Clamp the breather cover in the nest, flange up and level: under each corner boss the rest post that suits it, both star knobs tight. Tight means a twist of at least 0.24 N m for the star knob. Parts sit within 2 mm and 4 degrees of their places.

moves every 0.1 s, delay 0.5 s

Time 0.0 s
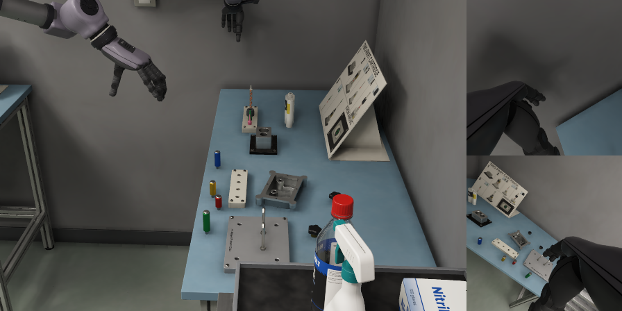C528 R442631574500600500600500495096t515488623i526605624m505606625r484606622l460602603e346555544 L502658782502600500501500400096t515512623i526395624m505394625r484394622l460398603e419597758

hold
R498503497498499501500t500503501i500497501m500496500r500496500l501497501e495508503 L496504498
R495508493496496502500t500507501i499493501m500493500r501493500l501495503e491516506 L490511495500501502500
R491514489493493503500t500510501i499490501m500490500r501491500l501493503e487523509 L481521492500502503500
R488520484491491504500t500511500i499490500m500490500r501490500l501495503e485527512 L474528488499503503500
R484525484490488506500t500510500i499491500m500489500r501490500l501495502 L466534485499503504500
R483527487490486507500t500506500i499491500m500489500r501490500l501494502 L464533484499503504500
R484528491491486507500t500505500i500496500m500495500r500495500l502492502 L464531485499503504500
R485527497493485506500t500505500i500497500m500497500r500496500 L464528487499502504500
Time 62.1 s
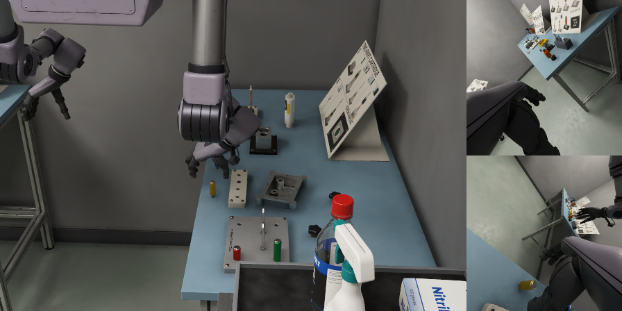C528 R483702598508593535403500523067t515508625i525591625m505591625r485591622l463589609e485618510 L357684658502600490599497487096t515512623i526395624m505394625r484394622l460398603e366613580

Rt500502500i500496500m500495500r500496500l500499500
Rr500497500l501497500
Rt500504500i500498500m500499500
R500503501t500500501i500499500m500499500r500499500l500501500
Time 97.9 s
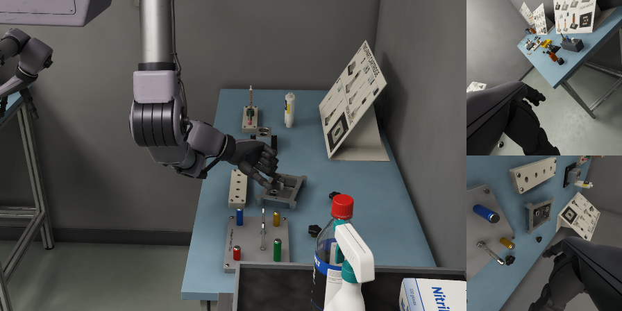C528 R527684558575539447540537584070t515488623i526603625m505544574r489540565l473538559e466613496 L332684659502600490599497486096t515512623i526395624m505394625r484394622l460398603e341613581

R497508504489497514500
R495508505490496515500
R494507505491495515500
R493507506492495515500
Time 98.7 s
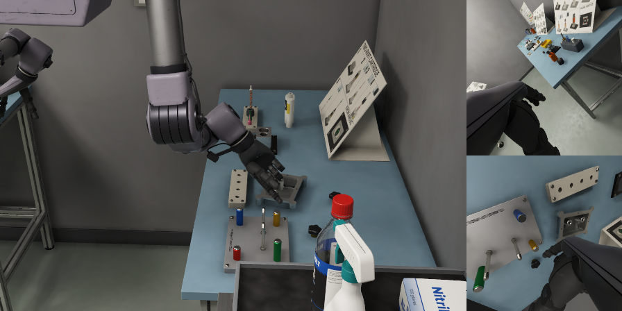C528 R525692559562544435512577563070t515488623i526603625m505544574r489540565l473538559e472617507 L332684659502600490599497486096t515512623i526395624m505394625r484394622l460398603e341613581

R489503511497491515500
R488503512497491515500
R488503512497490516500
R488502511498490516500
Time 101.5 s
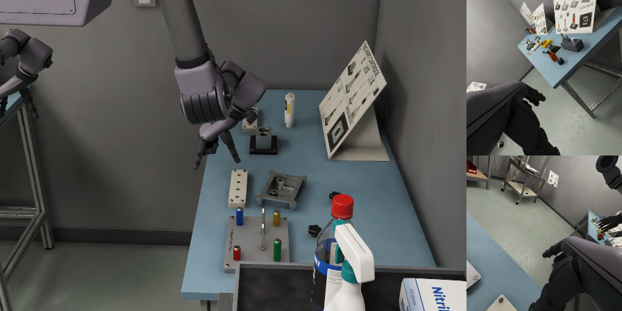C528 R485696599500600500402500482070t515488623i526603625m505544574r489540565l473538559e484619537 L332684659502600490599497486096t515512623i526395624m505394625r484394622l460398603e341613581

hold
B502500497
B510499487
B521498473
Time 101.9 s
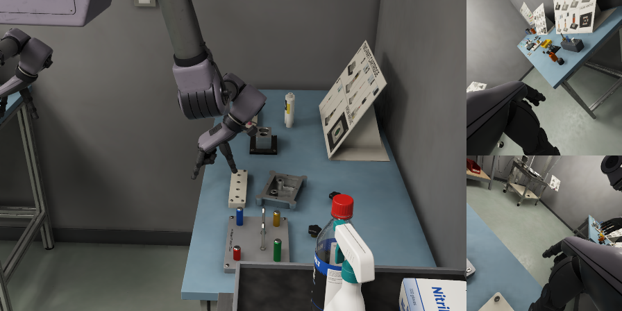C528 R485700599499600500402499482070t515488623i526603625m505544574r489540565l473538559e483619540 L332684659502600490599497486096t515512623i526395624m505394625r484394622l460398603e341613581

B532496458
B541494446
B548493437
B552492432
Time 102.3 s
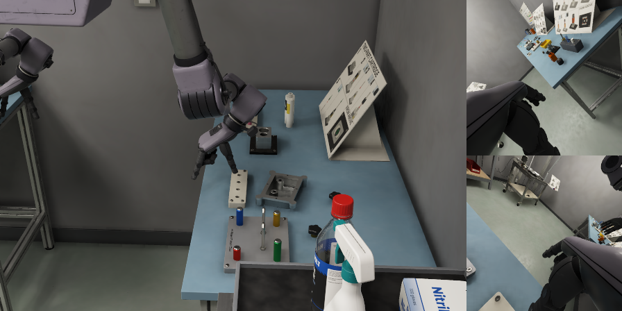C528 R486700599499600500401499483070t515488623i526603625m505544574r489540565l473538559e483619540 L334684661502599490599497484096t515512623i526395624m505394625r484394622l460398603e342613583

B554492429
B551492431
B548492435
B542494445
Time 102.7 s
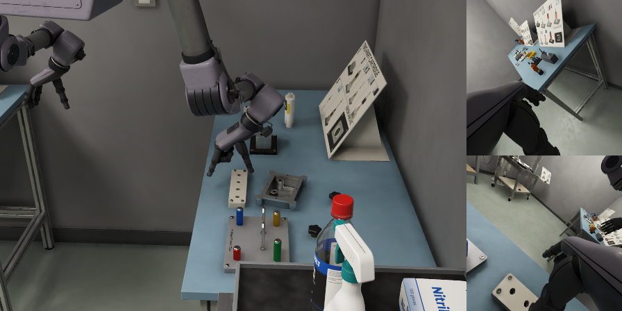C528 R501700603499600500400499499070t515488623i526603625m505544574r489540565l473538559e489619544 L361684687500600490595497469096t515512623i526395624m505394625r484394622l460398603e356613609

B535495454
B524497467
B512499484
hold
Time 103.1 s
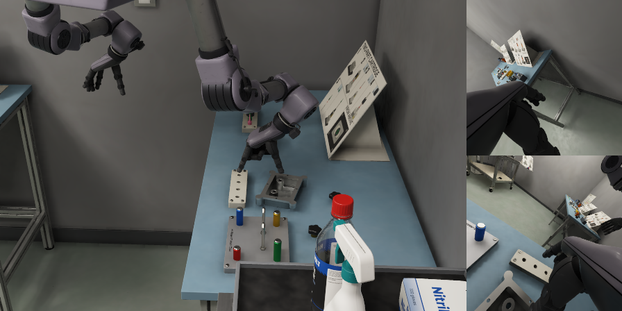C528 R524700604499600500402499522070t515488623i526603625m505544574r489540565l473538559e498619549 L407684718498599490585497448096t515512623i526395624m505394625r484394622l460398603e381613640

hold
hold
hold
hold
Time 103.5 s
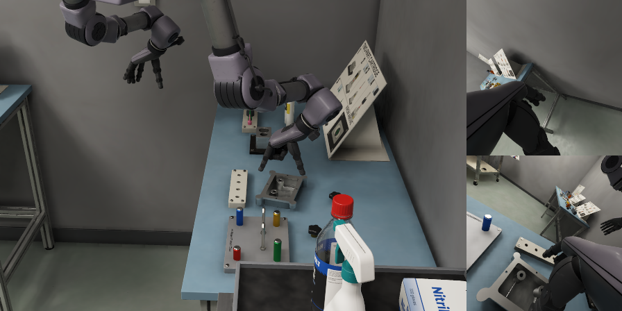C528 R532700602499600500405499530070t515488623i526603625m505544574r489540565l473538559e503619551 L425684726497599490581497441096t515512623i526395624m505394625r484394622l460398603e397613653

Rm500500501
Rm500501511r500499505l500500501
Rm500514534r500502527l501497514
Ri500503499m500537546r499529551l499510539
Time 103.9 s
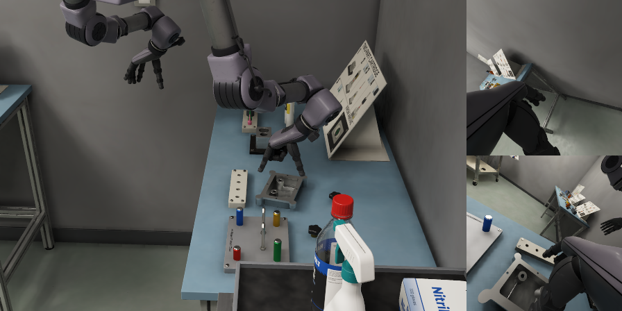C528 R532700602499600500405499530070t515488623i526603625m505544574r489540565l473538559e502619550 L425684726497600491581497441096t515512623i526395624m505394625r484394622l460398603e396613653

Rm500557536r496557548l492543546
Rm500541515r495556525l487564526
Rm500524501r497532505l490548504
Rm500511499r499515498
Rr499509498l499506497
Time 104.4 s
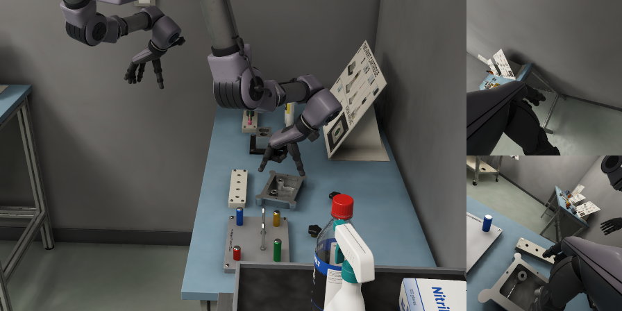C528 R532700602499600500405499530073t515488623i526603625m505550600r489539585l474535569e502619551 L425684726497600491581497441096t515512623i526395624m505394625r484394622l460398603e396613653

R500503499
R501510498
R502517497500501500500l500501500
R502522496500502499500
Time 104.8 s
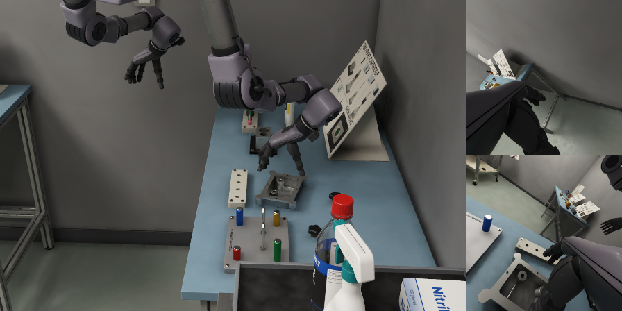C528 R532700602499600500405499530096t515488623i526606624m505601625r485599623l462596606e502619551 L425684726497600491581497441096t515512623i526395624m505394625r484394622l460398603e396613653

R501524497
R500525499l500502499
R501521500
R501516500
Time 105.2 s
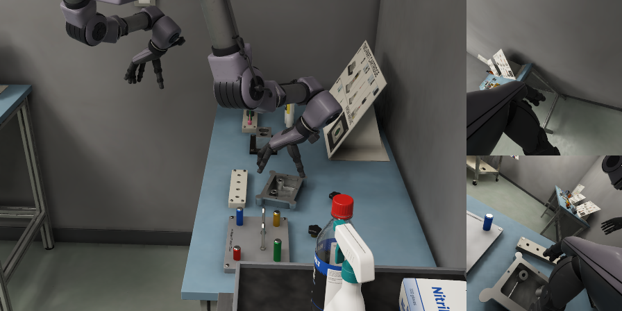C528 R532703602499600500405499530096t515488623i526606624m505606625r484607621l461600604e503619552 L425684726497600491581497441096t515512623i526395624m505394625r484394622l460398603e396613653

R501509499
hold
Ri500498501
Ri500497501
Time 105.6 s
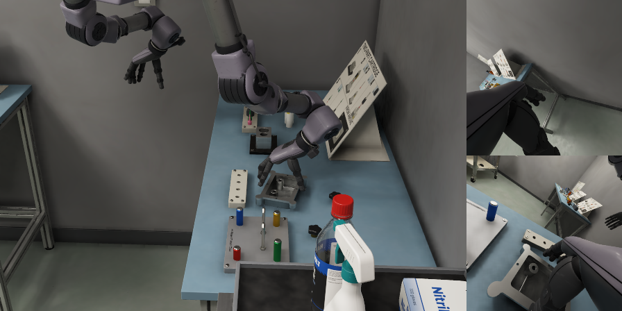C528 R533715601500600500405500532096t515488623i526606624m505606625r484607621l460602603e506618559 L425684726497600491581497441096t515512623i526395624m505394625r484394622l460398603e396613653

R500500500
Ri500497501
Ri500497501
Rt502513502i500501500m500489500r501492501
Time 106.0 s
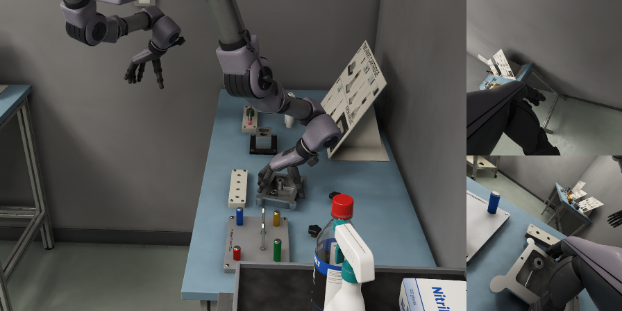C528 R533717601500600500405500532096t515488623i526608624m505606625r484607621l460602603e508617562 L425684726497600491581497441096t515512623i526395624m505394625r484394622l460398603e396613653

Rt503521503
Rt505536503m500491500r501493500
Rt504534501i500496501m500495500r501493500
Rt503533501m500490500r501492500
Rt502533500m500484500
Rt501533499r501490501
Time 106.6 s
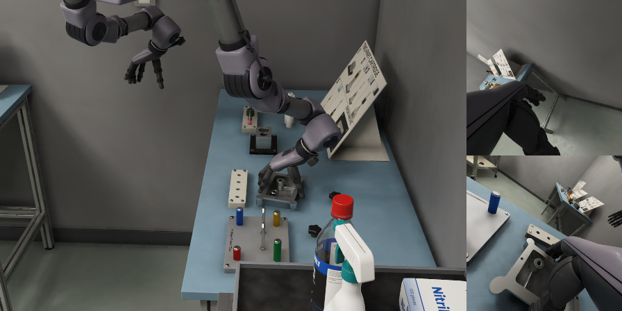C528 R533717601500600500405500532092t516496625i526608623m505598625r484601622l460602603e507617562 L425684726497600491581497441096t515512623i526395624m505394625r484394622l460398603e396613653

hold
Rm500485500
hold
hold
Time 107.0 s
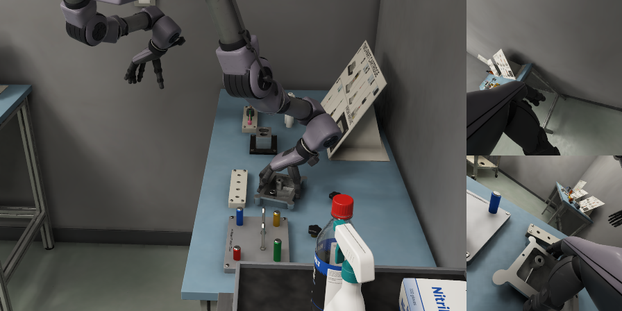C528 R533717601501600500405501531089t520502626i526610622m505601625r484603620l460602603e507617562 L425684726497600491581497441096t515512623i526395624m505394625r484394622l460398603e396613653

hold
R500494500500504501500
R500487500500508501500
R501479499501512500500
R501471500501515500500
R500471498500516500500
R499474496500518500500
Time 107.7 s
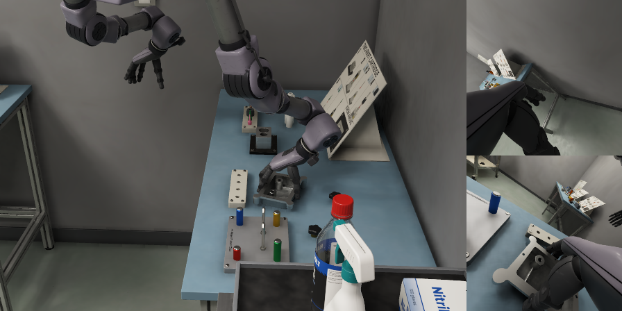C528 R533717601501600500405501532088t521502626i527611622m505601625r484603620l460602603e507617560 L425684726497600491581497441096t515512623i526395624m505394625r484394622l460398603e396613653

R498480494501518500500
R496485491501518500500
R496490489500518500500
R495493488500518501500
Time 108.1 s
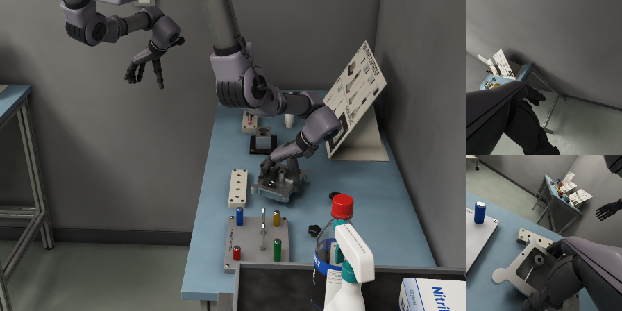C528 R533705600500600499415501553088t522503626i526611622m505601625r484603620l460602603e502619545 L425684726497599490581497441096t515512623i526395624m505394625r484394622l460398603e396613653

R495495487501518500500
R495496486501518500500
R494496486500517500500
R495495486500517500500
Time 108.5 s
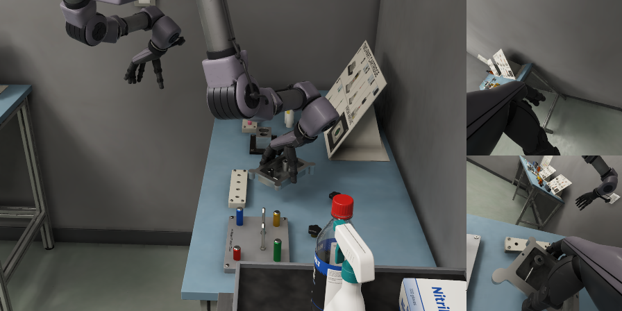C528 R531699597500600499433501575088t522503626i526611622m505601625r484603620l460602603e498617530 L425684726497599490581497441096t515512623i526395624m505394625r484394622l460398603e396613653

R495495486500518500500
R495496486500518499500
R494496487500518499500
R494496487500518500500
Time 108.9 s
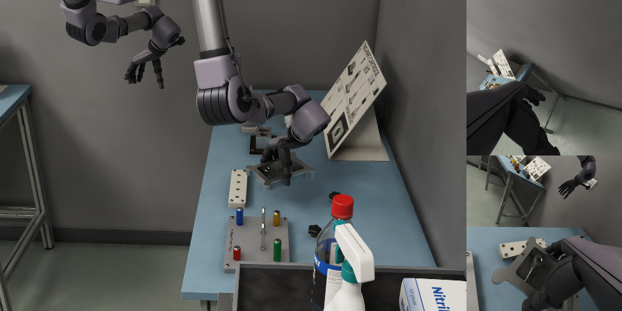C528 R529697591500600499453500588088t522503626i526611622m505601625r484603620l460602603e493613518 L425684726497599490581497441096t515512623i526395624m505394625r484394622l460398603e396613653

R495495486501518500500
R495495486501517499500
R494496486500517499500
R494496487500518500500
